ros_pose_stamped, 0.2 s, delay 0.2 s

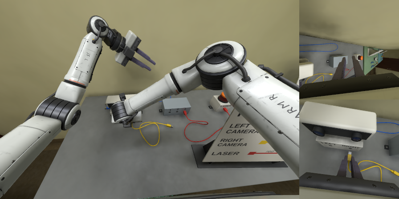R 475 78 46, 43 1 -90, 2 -100 0, 14. L 633 -43 310, 22 -73 -65, 17 -62 76, 26. Base. Head -4 46. Camera 151 -5 556, 70 -5 -72, -7 -100 0
right_pose: {position: {x: 0.4749, y: 0.0784, z: 0.0463}, orientation: {x: -0.976, y: -0.010, z: -0.218, w: 0.002}}
right_gripper: {position: 0.0139}
left_pose: {position: {x: 0.6327, y: -0.0432, z: 0.3104}, orientation: {x: 0.898, y: 0.126, z: 0.064, w: 0.416}}
left_gripper: {position: 0.0259}
base: {forward: 0.0000, left: 0.0000, turn_left: 0.000}
head: {pan: -0.067, tilt: 0.800}

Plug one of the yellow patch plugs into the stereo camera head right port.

right_pose: {position: {x: 0.4913, y: 0.0791, z: 0.0463}, orientation: {x: -0.975, y: -0.011, z: -0.220, w: 0.003}}
right_gripper: {position: 0.0000}
left_pose: {position: {x: 0.6326, y: -0.0431, z: 0.3105}, orientation: {x: 0.898, y: 0.126, z: 0.064, w: 0.416}}
head: {pan: -0.065, tilt: 0.797}
